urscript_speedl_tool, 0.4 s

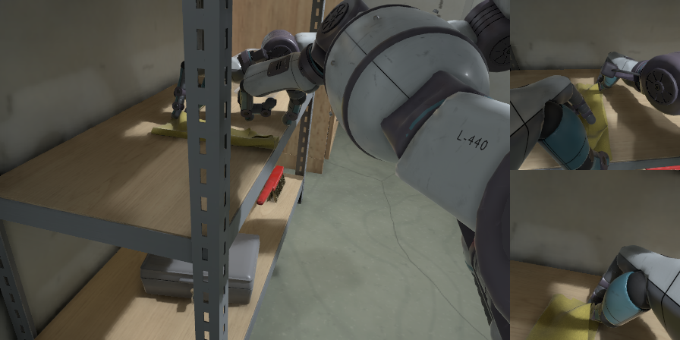R -152 282 816, -49 83 -25, -84 -37 40, 0, tips 19 48 154, 26 63 155, 9 56 79. L 36 247 721, 2 84 54, 99 3 -10, 34, tips 21 -21 153, 21 -95 155, 9 -55 92. Camera 757, 2 45 89, 100 -4 0

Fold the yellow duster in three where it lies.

speedl(in_tool([0.000, 0.000, 0.000, 0.00, 0.00, 0.00]), a=5) # right
rq_move(255) # right
set_thumb([0.000, 0.000, 0.000]) # right
set_index([0.000, 0.000, 0.000]) # right
set_middle([0.000, 0.000, 0.000]) # right
speedl(in_tool([-0.013, -0.024, -0.004, 0.07, 0.06, 0.09]), a=5) # left
rq_move(199) # left
set_thumb([0.000, -0.011, 0.000]) # left
set_index([0.000, 0.012, 0.000]) # left
set_middle([0.000, 0.000, 0.000]) # left
